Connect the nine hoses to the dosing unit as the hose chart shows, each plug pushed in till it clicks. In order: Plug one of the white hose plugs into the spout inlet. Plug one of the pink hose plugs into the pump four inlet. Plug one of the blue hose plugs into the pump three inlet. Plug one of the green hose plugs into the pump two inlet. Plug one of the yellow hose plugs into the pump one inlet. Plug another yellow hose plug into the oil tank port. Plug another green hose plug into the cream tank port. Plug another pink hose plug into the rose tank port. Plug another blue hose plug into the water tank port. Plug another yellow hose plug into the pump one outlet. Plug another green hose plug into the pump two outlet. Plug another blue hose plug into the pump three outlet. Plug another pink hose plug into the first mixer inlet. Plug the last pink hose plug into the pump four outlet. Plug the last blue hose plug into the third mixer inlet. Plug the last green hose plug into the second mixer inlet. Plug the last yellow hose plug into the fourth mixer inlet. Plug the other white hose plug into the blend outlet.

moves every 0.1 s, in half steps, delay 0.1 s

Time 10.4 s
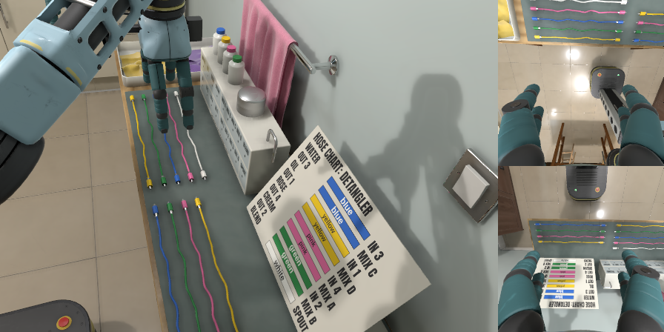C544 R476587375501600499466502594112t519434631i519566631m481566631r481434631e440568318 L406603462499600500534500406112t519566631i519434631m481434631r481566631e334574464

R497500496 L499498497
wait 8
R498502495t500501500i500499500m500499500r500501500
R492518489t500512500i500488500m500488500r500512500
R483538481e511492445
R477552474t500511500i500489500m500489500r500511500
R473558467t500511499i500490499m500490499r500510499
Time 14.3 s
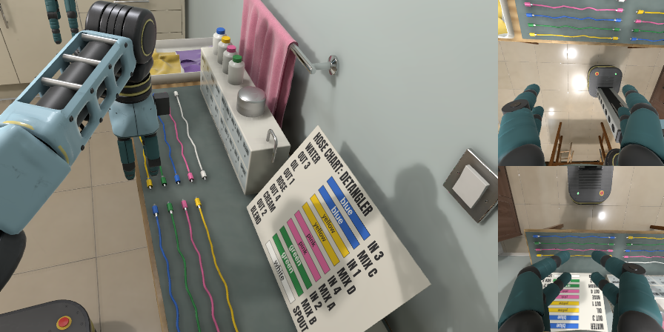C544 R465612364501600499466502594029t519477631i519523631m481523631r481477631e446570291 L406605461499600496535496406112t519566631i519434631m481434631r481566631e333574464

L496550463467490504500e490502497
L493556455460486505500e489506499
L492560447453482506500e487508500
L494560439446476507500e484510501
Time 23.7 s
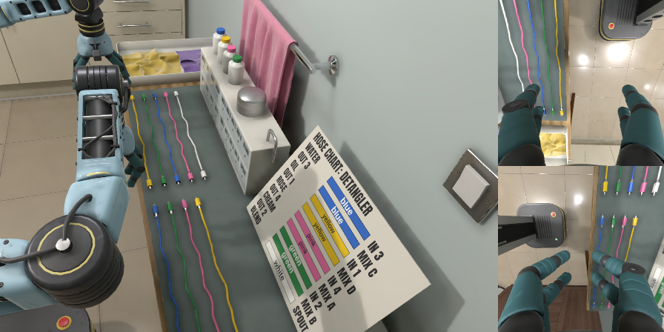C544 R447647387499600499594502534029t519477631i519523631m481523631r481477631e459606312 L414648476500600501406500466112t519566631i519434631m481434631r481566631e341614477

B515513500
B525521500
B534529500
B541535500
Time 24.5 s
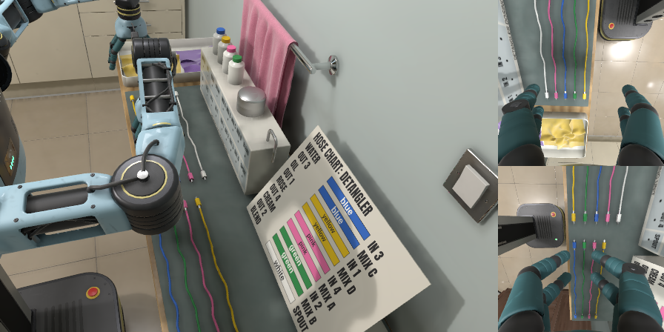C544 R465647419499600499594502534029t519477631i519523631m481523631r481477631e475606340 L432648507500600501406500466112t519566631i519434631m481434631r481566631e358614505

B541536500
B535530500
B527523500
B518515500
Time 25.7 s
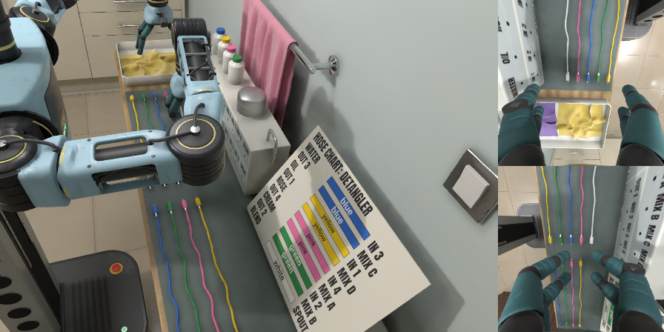C544 R478647441499600499594502534029t519477631i519523631m481523631r481477631e489606366 L445648530500600501406500466112t519566631i519434631m481434631r481566631e372614531

hold
hold
hold
hold
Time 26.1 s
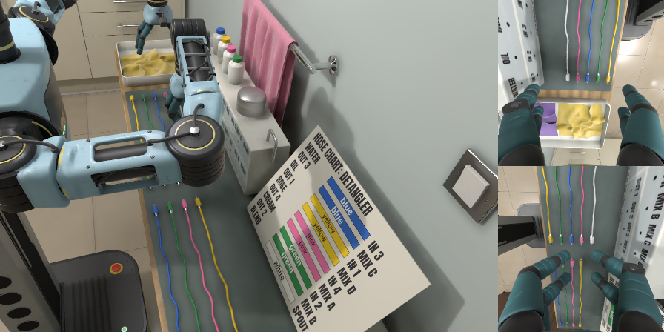C544 R478647441499600499594501534029t519477631i519523631m481523631r481477631e489606365 L445648529500600501406500466112t519566631i519434631m481434631r481566631e372614531

hold
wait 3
R504518502t500501500i500499500m500499500r500501500 L504518500t500496500i500505500m500505500r500495500
R508538506 L510538503t500488500i500512500m500512500r500488500
R511552510 L516554503t500488500i500512500m500512500r500488500
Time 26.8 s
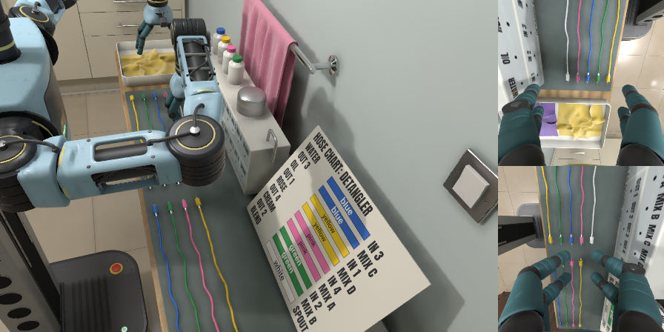C544 R478648441499600499594501534029t519477631i519522631m481522631r481477631e489606366 L445649530500600501406500466112t519565631i519435631m481435631r481565631e372614531

R514558509500502500500 L519558502500502500500t500489500i500511500m500511500r500489500
R512558508 L517558501t500489500i500511500m500511500r500489500
R510560507 L515556501t500489500i500511500m500511500r500489500
R509558509 L515558501t500489500i500511500m500511500r500489500
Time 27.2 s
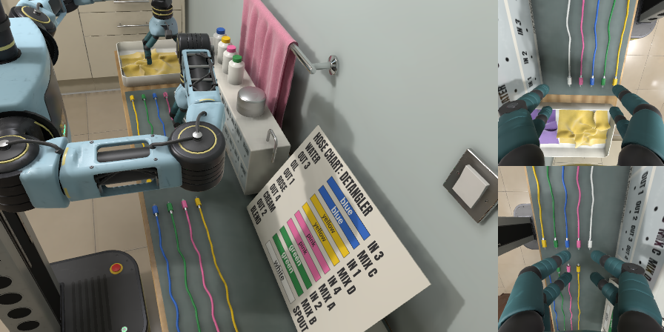C544 R480657443498600499594502533027t519478631i519522631m481522631r481478631e489611367 L448658530500600500406500467085t519550631i519449631m481449631r481551631e373616531

R508558511 L517558501501502498500t500489500i500511500m500511500r500489500
R510560511 L518558504t500489500i500511500m500511500r500489500
R510560511 L520558505t500489500i500511500m500511500r500489500
R513560511501502498500 L518558504t500488500i500512500m500512500r500489500
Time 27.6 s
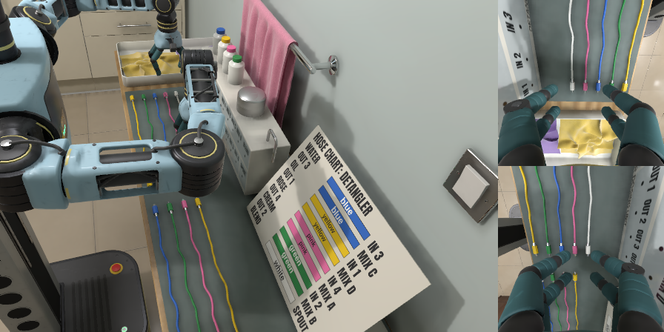C544 R482668445498600499594502533027t519478631i519522631m481522631r481478631e489616368 L451669531500600501405500467058t519536631i519462631m481462631r481538632e375619531

R513558511e494520513 L519558502t500489500i500512500m500512500r500488500
R513560511 L517560501500502500500t500494500i500507500m500507500r500493500
R511556510 L517556501t500496499i500506499m500506499r500494499
R508540506 L509538500t500497499i500504499m500504499r500496499
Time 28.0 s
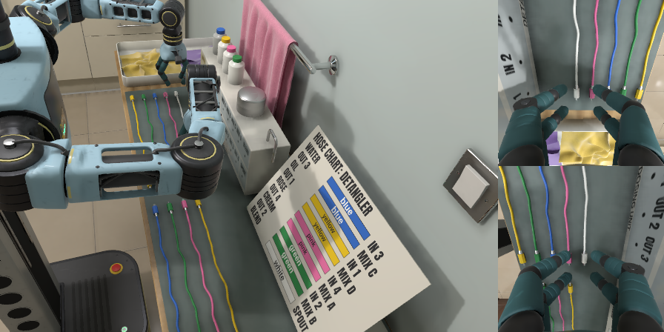C544 R485678448499600499595502532027t519478631i519522631m481522631r481478631e488620370 L454679532500600500405500468033t519523631i519474632m481474632r481526632e379623531

R504520502 L504518500t500493498i500510497m500510497r500490497
Lt500498499i500504499m500504499r500496499
Lt500495499i500508498m500508498r500492498
Lt500504501i500497501m500497501r500503501
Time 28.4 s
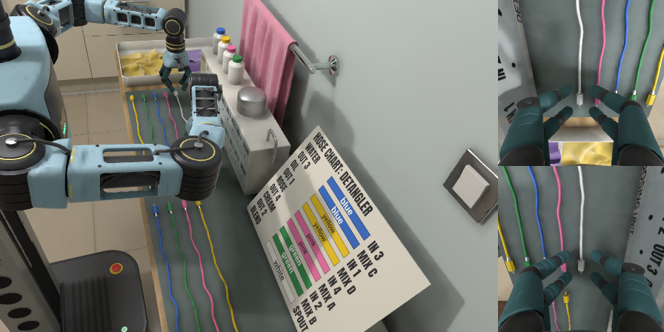C544 R486684449499600499595502532027t519478631i519522631m481522631r481478631e487622372 L456684533500600500405500468021t519518630i519481630m481481630r481519630e380625530

L499498497
R499502497 L499500497
R499506497 L499504497r500502501
R499510497 L500508496
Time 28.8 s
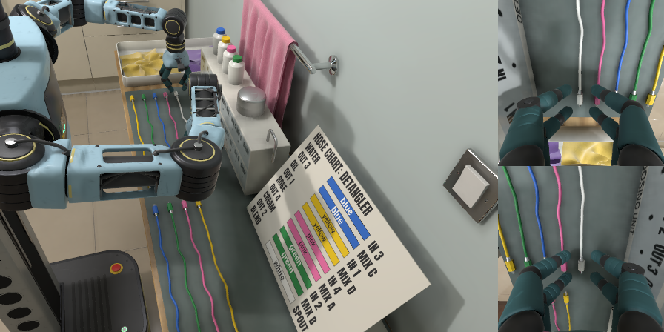C544 R486684449499600499595501532027t519478631i519522631m481522631r481478631e487622371 L456684533500600500405500468026t519522631i519479630m481479630r481521631e380625530

R499512497 L502512496501500498500
R499514497500502500500 L502512496
R499514497 L501512498
R499514497 L501512498
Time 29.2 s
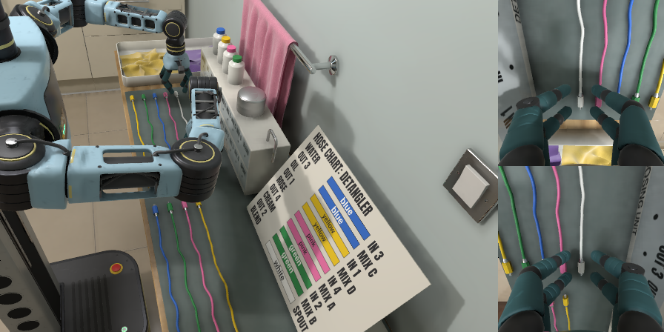C544 R486686449499600499595501532027t519478631i519522631m481522631r481478631e487623372 L456686532500600501405501468027t519522631i519478631m481478631r481522631e380625530

R499512497 L501512498
R498512499 L501512498
R498512499 L499512497
R498512499 L499512497
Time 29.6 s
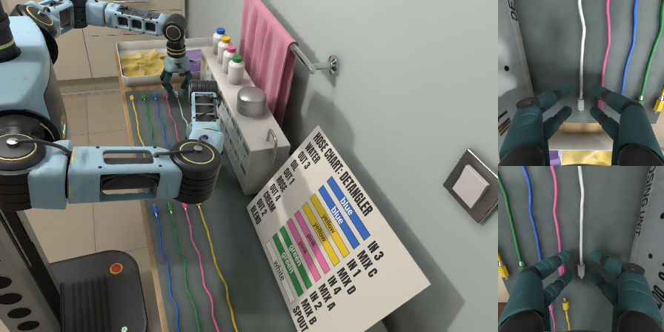C544 R486688449499600499595502531027t519478631i519522631m481522631r481478631e487624372 L457689533500600501405501468027t519522631i519478631m481478631r481522631e381626530

R499512497 L499512497
R499512497 L499512497
R499512497 L499512497
R501514498 L499512497
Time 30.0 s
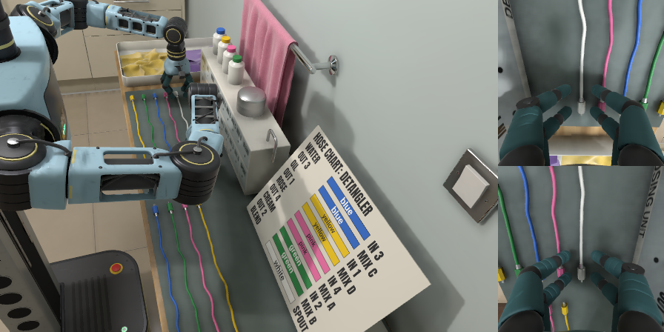C544 R486691449499600499595501531027t519478631i519522631m481522631r481478631e486626372 L457691533500600501405501468027t519522631i519478631m481478631r481522631e381627530

R501514498 L499512497
R500512496 L499512497
R500510496 L499510497
R498508495
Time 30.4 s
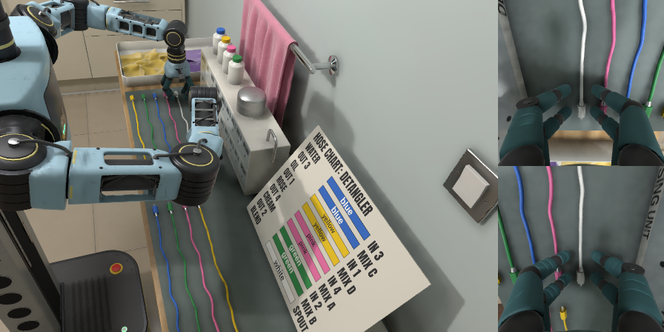C544 R486693449499600499595502531027t519478631i519522631m481522631r481478631e486627372 L457694532500600501405501468027t519522631i519478631m481478631r481522631e381627530

R499506497 L499504497
R499504497
R499504497 L498504499
R499504497
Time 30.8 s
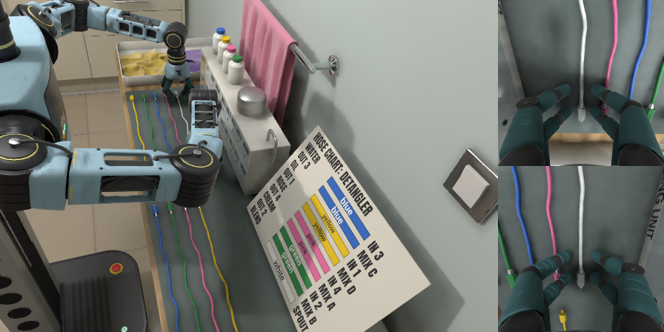C544 R486694449499600499595501531027t519478631i519522631m481522631r481478631e486628372 L457695532500600501405501468027t519522631i519478631m481478631r481522631e381628530

R499504497 L498504499
L499502497
R499502497 L499502497
R498502499 L499502497
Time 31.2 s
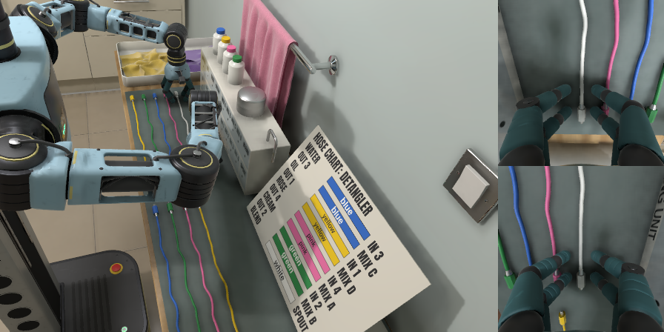C544 R486695449499600499595501531027t519478631i519522631m481522631r481478631e486628372 L457696533501600501405501468027t519522631i519478631m481478631r481522631e381628530

R500504500 L499504497
R500504500
R499498497 L499498497
hold
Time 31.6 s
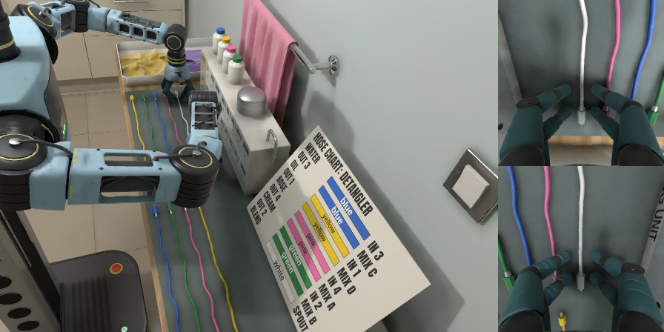C544 R486696449499600499595501531027t519478631i519521631m481521631r481478631e486628372 L457696532501600501405501468027t519522631i519478631m481478631r481522631e382628529

hold
hold
hold
hold
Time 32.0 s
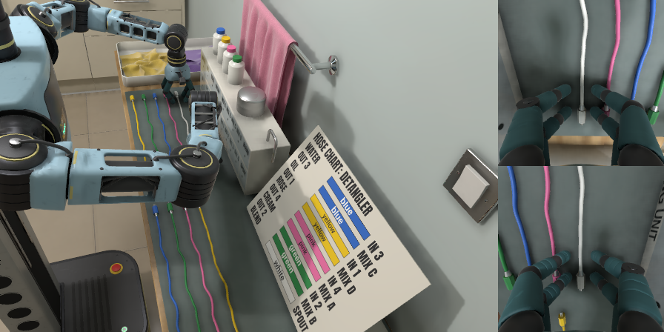C544 R486696449499600499595501531027t519478631i519521631m481521631r481478631e486628372 L457696532501600501405501468027t519522631i519478631m481478631r481522631e382628529

Rt500502500i500498500m500498500r500502500 Lr500499500
Rt500505500i500494500m500494500r500506500 L497500496t500496500i500504500m500504500r500495500
R498500499t500505500 L495500496
Rt500506500i500494500m500494500r500506500 L495500496t500496500r500495500
Rt500506500i500494500m500494500r500506500 Lt500496500i500504500m500504500r500495500
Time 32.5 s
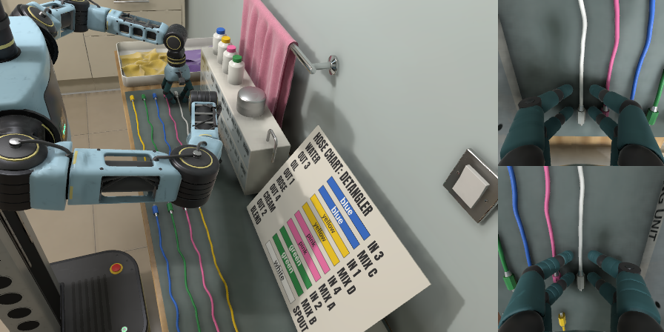C544 R486696449499600499595501531018t519483631i519517631m481517631r481483631e486628372 L457696532501600501405501468021t519519631i519481631m481481631r481518631e381628529

Rt500506500i500494500m500494500r500506500 Lt500496500i500504500m500504500r500495500
Rt500506500i500494500m500494500r500506500 Lt500496500r500495500
Rt500506500i500494500m500499500r500501500 Lt500496500i500504500m500504500r500495500
Rt500506500i500494500r500500499 Lt500496500i500504500m500504500r500495500
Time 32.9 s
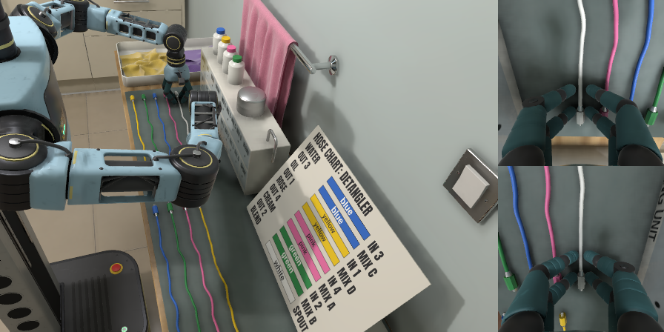C544 R486696449499600499595501531005t519490631i519511631m481513632r481487632e486628372 L456697532501600501405501468013t519514631i519485631m481485631r481513631e381628529

Rt500506500i500494500 Lt500496500m500499500r500500499
Rt500507499i500493499m500499499 Lt500496500i500504500r500500499
Rt500508499i500492499 Lt500496500i500504500m500499500
Rt500508496i500489495m500490496r500509497 Lt500496500i500504500
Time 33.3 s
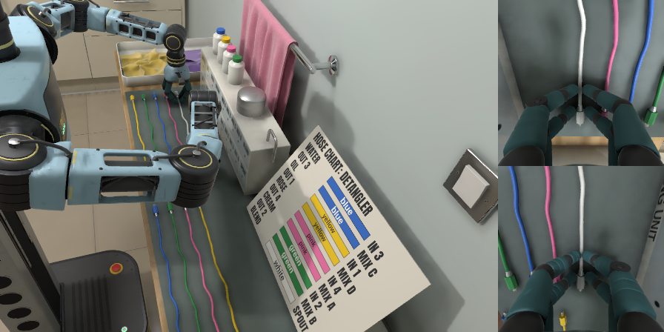C544 R486695449499600499595501531000t519493633i519509633m481514632r481486631e486628372 L456697532501600501405501468004t519509631i519489631m481484631r481513631e381628529

Rt500517491i500475486m500477489r500522490 Lt500496500i500504500
Rt500525484i500464475m500466480r500533481 Lt500495500i500505500
Rt500528482i500462472m500464476r500536477 Lt500494500
Lt500493499i500506499
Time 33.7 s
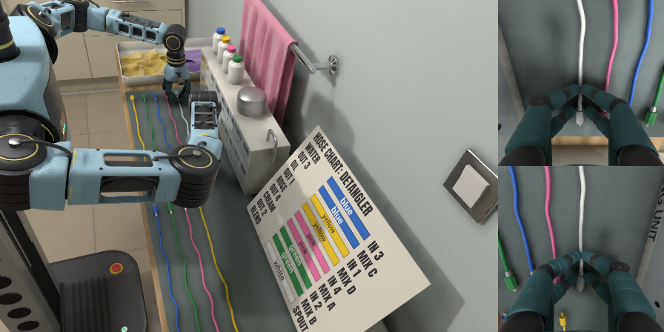C544 R486695449499600499595501531000t519494632i519508632m481511631r481488631e486628372 L456696532501600501405501468000t519507632i519491632m481484631r481513631e381628529

Rt500527483i500463473m500465477 Li500505499
Lt500488494i500517492m500514495r500487495
Lt500479488i500529483m500527487r500474487
Lt500473482i500538472m500535478r500466478
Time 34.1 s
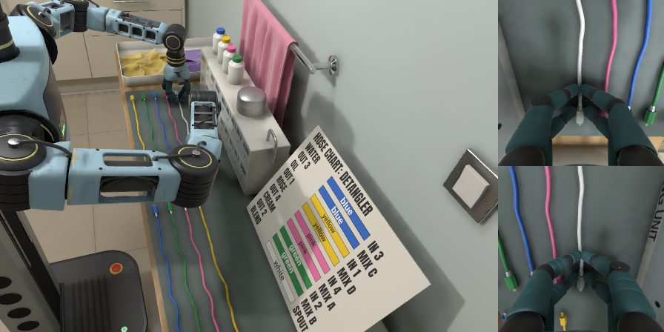C544 R486695449499600499595501531000t519494632i519507632m481511631r481489631e486628372 L456696532501600500405501468000t519506633i519491632m481487631r481511630e381628529

Lt500475484i500536476m500531481r500469481
Lt500479487i500530481m500525486r500475485
Lt500483490i500525486m500517492r500482490
Lt500487493i500519491m500509497r500491496
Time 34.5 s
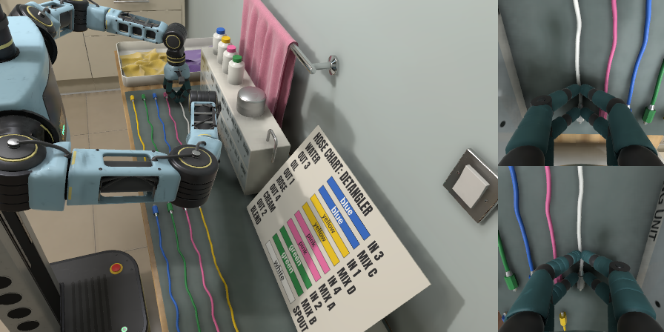C544 R486695449499600499595501531000t519494632i519507632m481511631r481489631e486628373 L457695532501600501405501468000t519505632i519492632m481492628r481506628e381628530

Lt500491496i500512495m500502500r500497499
Lr500498500
hold
hold
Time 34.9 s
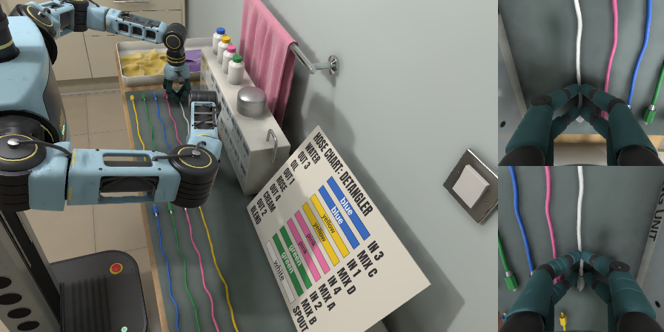C544 R486695449499600499595501531000t519494632i519507632m481511631r481489631e486628373 L457695532501600501405501468000t519506632i519491632m481491629r481506628e381628530

L500500500500500500500
hold
hold
Lr500497499
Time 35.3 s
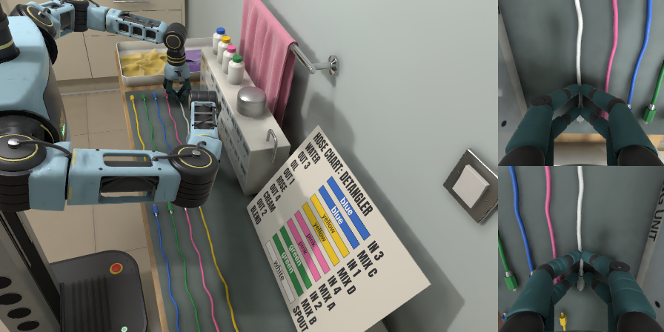C544 R486695449499600499595501531000t519494632i519507632m481511631r481489631e486628373 L457695532501600502405501468000t519506632i519491632m481491629r481506629e381628530

L499498497500500500500
hold
hold
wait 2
R499496497 Lt500492496i500511495m500502499r500498499
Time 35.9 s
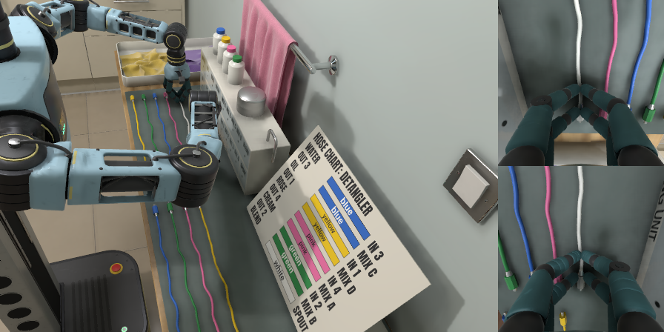C544 R486695449499600499595501531000t519494632i519507632m481511631r481489631e486628372 L457695532501600502405501468000t519506632i519491632m481492629r481506629e381628530

R499490497 Lt500500498i500502497m500497501r500504501
R499482497 Lt500510499i500493499m500491502r500511502
R499478497t500523486i500468479m500470482r500529483 Lt500514499i500489499m500488502r500514502
R497476501t500520489i500473484m500475487r500524487 L498500499t500513500i500489500m500488502r500513502
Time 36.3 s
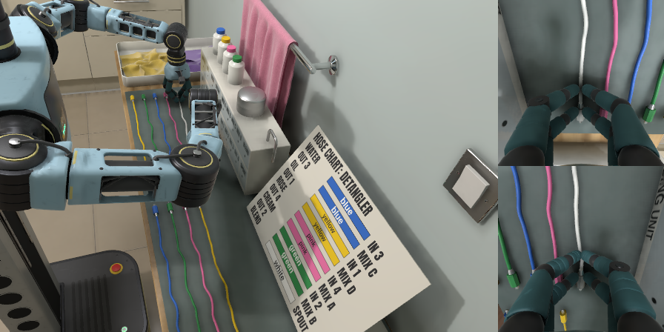C544 R486694449499600499595501531000t519494632i519507632m481508630r481491630e486628372 L457695532501600502405501468006t519511631i519489631m481487630r481512630e381628530

R496478503t500516492i500478489m500487494r500511494 Lt500507500m500494501r500507501
R496484503t500512495i500485493m500493497r500505498 Lt500502500
Rt500509496i500488495m500496499r500502500 Li500499500
Rt500510496i500486494m500495498r500504499 L499498497
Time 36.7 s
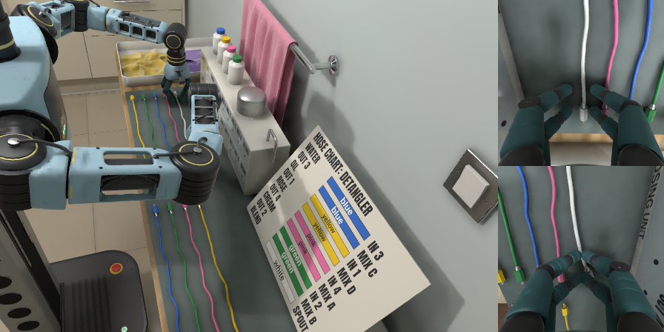C544 R486690450499600499595501531000t518493633i519508633m481505629r481494629e486626372 L457695532501600502405501468025t519521631i519479631m481479631r481521631e381628530

Rt500511495i500484493m500493497r500506497
Rt500512494i500483492m500492496r500508496
Rt500513493i500482491m500490495r500509495
Rt500514493i500480490r500510495
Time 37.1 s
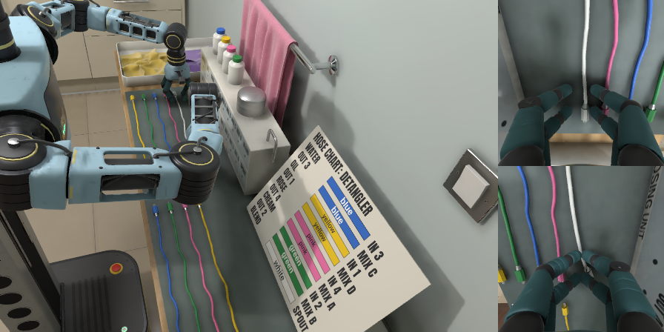C544 R486690450499600499595501531000t518493633i519508633m481505630r481494629e486626373 L457695532501600502405501468025t519521631i519479631m481479631r481521631e381628530

Rt500515493i500479490m500488494r500511495
Rt500516492i500478489m500487493r500512494
Ri500477488m500486493r500513494
Rt500517491i500476487m500485492r500514493
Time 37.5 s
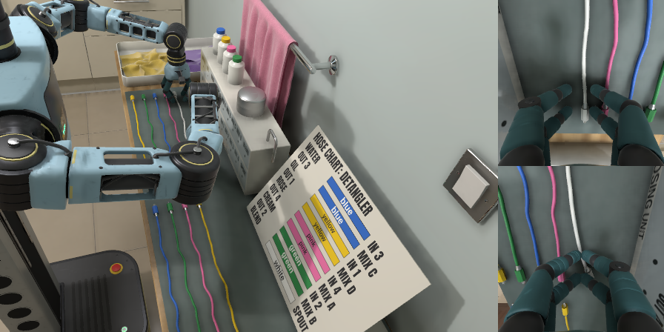C544 R486690450499600499595501531000t518493632i519508632m481505629r481494629e486626373 L457695532501600502405501468025t519521631i519479631m481479631r481521631e381628530

Rt500518491i500475486m500484491r500515492
R501490498t500519490i500474485m500483490r500517491 L498488499
R501482498t500520489i500473484m500482489r500518490 L498478499
R499474497i500472483m500481489r500519489 L498464499
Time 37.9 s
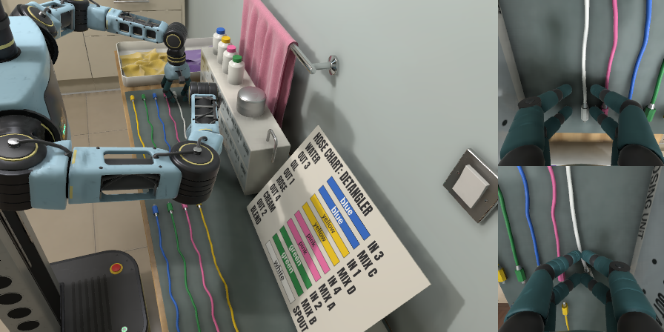C544 R486690450499600499595501531000t518493632i519508632m481505629r481494629e486626373 L457694532501600502405501468025t519521631i519479631m481479631r481521631e381628530

R497474496t500521488i500471482m500480488r500520488 L496458498
R497482496t500522488i500470481m500479487r500521488 L497466496
R499490497t500523487i500469480m500478486r500522487 L499480497
Ri500468479m500477485r500523486
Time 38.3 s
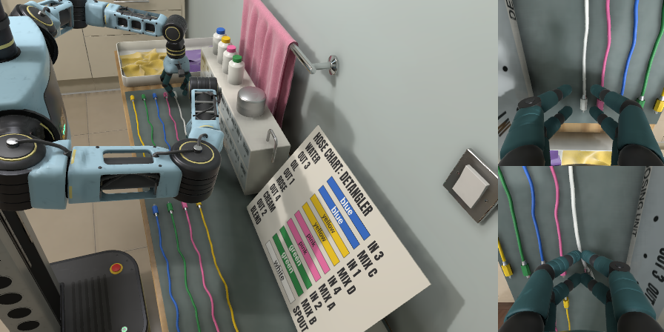C544 R486686450499600499595501531000t518494632i519508632m481505629r481494629e487624372 L457689532501600502405501468025t519521631i519479631m481479631r481521631e380626530

Rt500524486i500467478m500476484r500523485
Rt500525485i500466477m500475483r500524484
Ri500465476m500474482r500525483
Rt500526484i500464475m500473481r500526482
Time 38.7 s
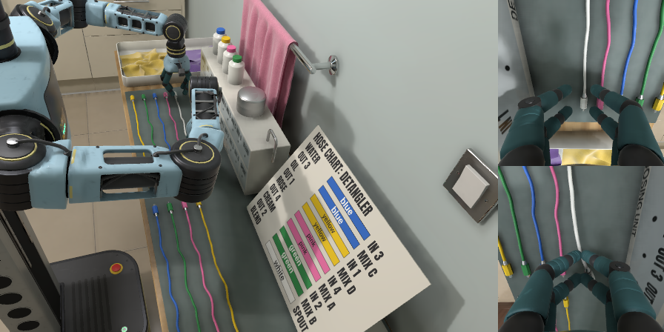C544 R486686450499600499595501531000t519494632i519508632m481504629r481494629e487624372 L457688533501600501405501468025t519521631i519479631m481479631r481521631e381626530

Rt500524487i500466479m500474484r500526485
Rt500518490i500474484m500481488r500519489
Rt500499500i500492497m500500501r500500501
Rt500471505i500529505m500530507r500471507
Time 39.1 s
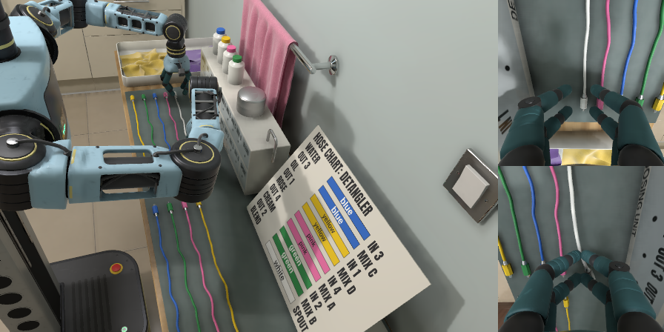C544 R486686450499600499595501531000t518493632i519508632m481505629r481494629e487624372 L457688533501600502405501468025t519521631i519479631m481479631r481521631e381626530

Rt500448501i500546503m500554504r500448504
Rt500449498i500551500m500554501
Ri500536496m500538496r500465497
Rt500485495i500523494m500520495r500479495
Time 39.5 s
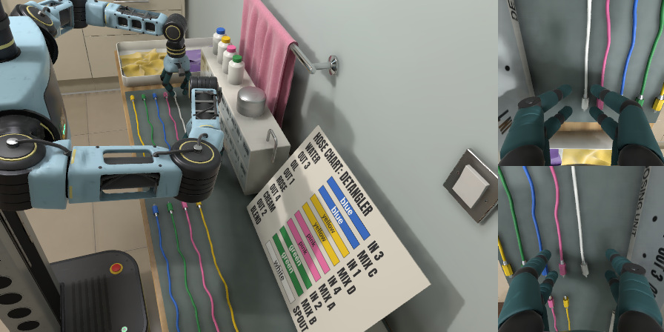C544 R486686450499600499595501531090t518443634i519550636m481553635r481450635e487624372 L457688533501600502405501468025t519521631i519479631m481479631r481521631e381626530

Ri500512496
Rt500497499
Lt500504501i500496501m500496501r500503501
Lt500516503i500484503m500484503r500516503
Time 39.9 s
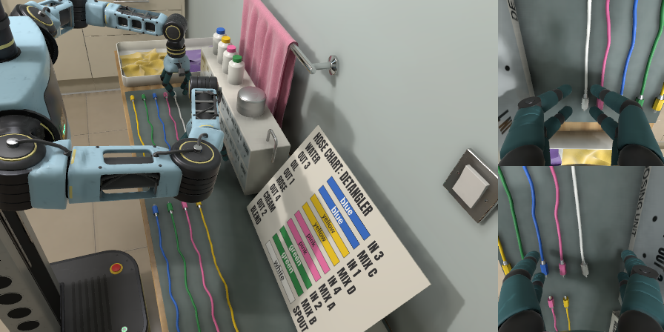C544 R486686450499600499595501531112t518434631i519565632m481566631r481435631e487624372 L457688533501600502405501468025t519521631i519479631m481479631r481521631e381626530

Lt500528503i500468503m500468503r500532503
Lt500536499i500464500m500461499r500536500
Lt500531497i500468497m500468497r500532497
hold
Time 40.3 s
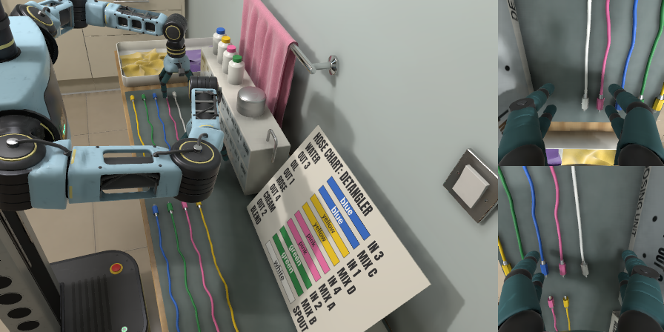C544 R486686450499600499595501531112t518434631i519566631m481566631r481434631e487624372 L457688533501600502405501468088t519553634i519449634m481447634r481551634e381626530

Lt500508498
hold
Rt500502500i500498500m500498500r500502500 Lt500498499i500501499m500501499r500499499
Rt500512500i500488500m500488500r500512500 Lt500488500i500511500m500511500r500489500
Lt500488500
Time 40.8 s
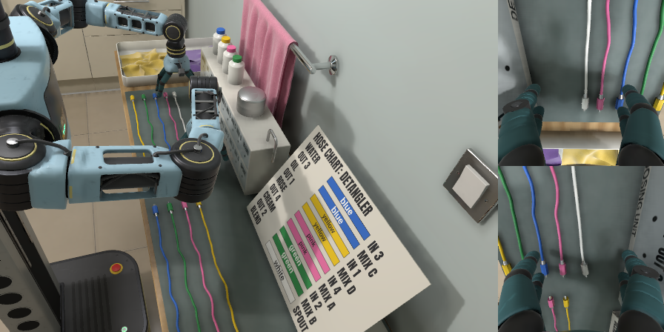C544 R486686450499600499595501531112t518435631i519565631m481566631r481435631e487624372 L457688533501600502405501468112t519566631i519435631m481435631r481565631e381626530

Rt500511499i500489499m500490499r500511499 Lt500488500i500511500m500511500r500489500
Rt500510499i500490499m500490499r500511499 Lt500489499i500510499m500510499r500490499
Rt500511497i500489499m500489500r500511498 Lt500489496i500510499m500510499r500490499
Rt500512490i500488493m500488494r500512491 Lt500488489i500511494m500510495r500489494
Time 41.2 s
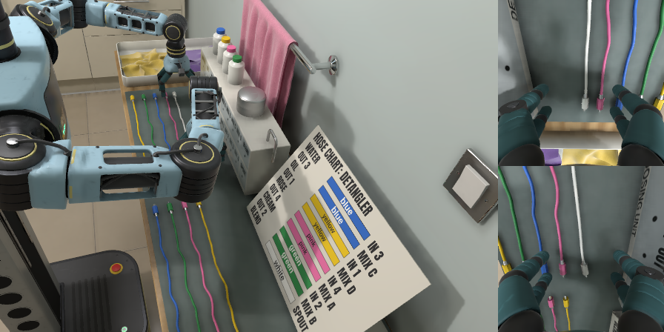C544 R486686450499600499595501531087t518449631i519552631m481552631r481448631e487624372 L457688533501600502405501468086t519550631i519448632m481448632r481552632e381626530

Rt500517484i500487487m500488488r500515486 Lt500482482i500512487m500512488r500488487
Rt500515484i500484482m500483482r500516483 Li500517482m500517482r500483482
Rt500511488i500487485m500486484r500513486 Lt500489489i500514485m500515484r500486485
Rt500509492i500490489m500489488r500509490 Lt500491494i500511489m500511488r500489489
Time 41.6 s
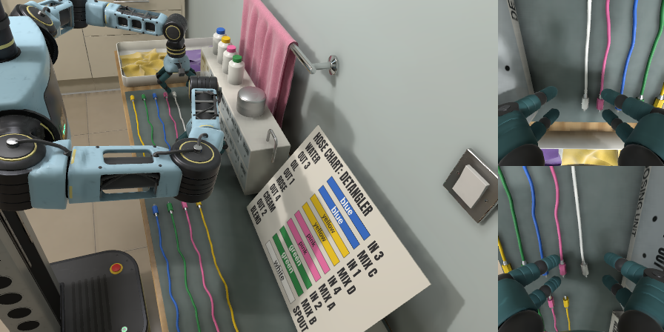C544 R486686450499600499595501531051t518469616i519536620m481536622r481466619e487624372 L457688533501600502405501468050t519530615i519464621m481463622r481536621e381626530

Rt500507496i500491494m500492493r500509494 Li500509493m500509493r500491493
Rt500503498i500496497m500493496r500503497 Lt500497498i500507496m500507496r500493496
Rt500502500i500497498m500497498r500503499 Lt500498499i500502498m500503498r500498498
Ri500497499m500497499r500503499 Lt500499500i500503499m500503499r500497499
